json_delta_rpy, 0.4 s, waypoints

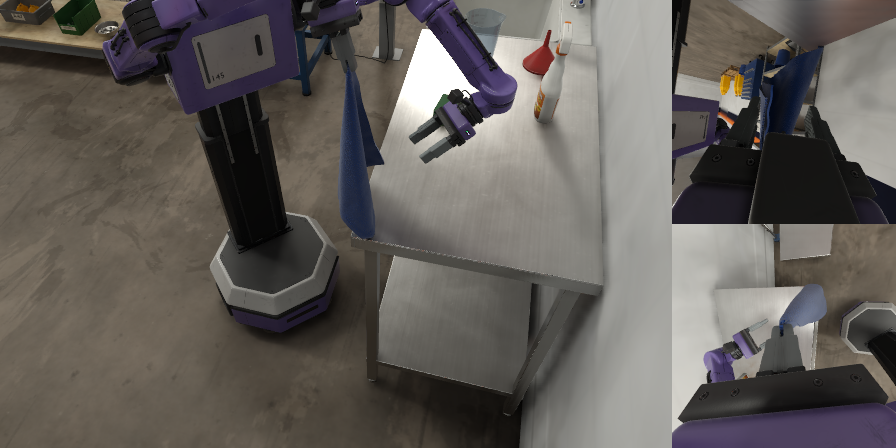R 493 125 1339, 39 8 -92, -54 -78 -30, 3. L 548 279 1088, -20 -82 -54, 97 -24 0, 61. Camera 1306 -314 1951, -58 27 -77, 48 88 -5

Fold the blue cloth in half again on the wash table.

{"right": {"position": {"x": 0.9, "y": 3.2, "z": -15.8}, "rotation": {"roll": -4.4, "pitch": -1.1, "yaw": 6.3}, "grip": 0.00}, "left": {"position": {"x": 10.7, "y": -11.2, "z": -9.5}, "rotation": {"roll": 2.0, "pitch": -0.4, "yaw": -1.1}}}
